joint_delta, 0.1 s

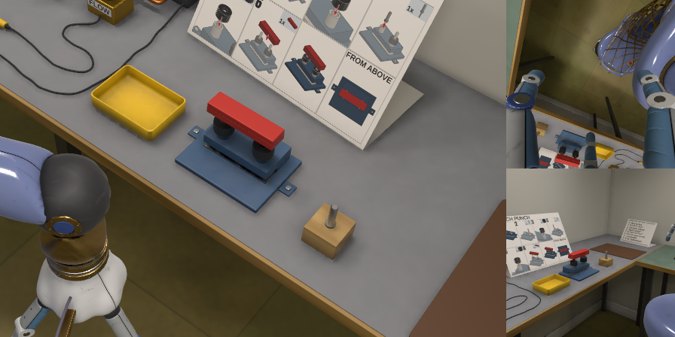R joints 15 -11 -40 123 -8 65 -142, 205 -258 242, 0 0 -100, 0 100 0, 142, tips 0 -82 147, 71 41 147, -71 41 147. Torso joints 479. Base. Camera -84 -627 1104, 53 33 -78, 61 -79 8

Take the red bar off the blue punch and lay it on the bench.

R500502500499501499499500 B525501500
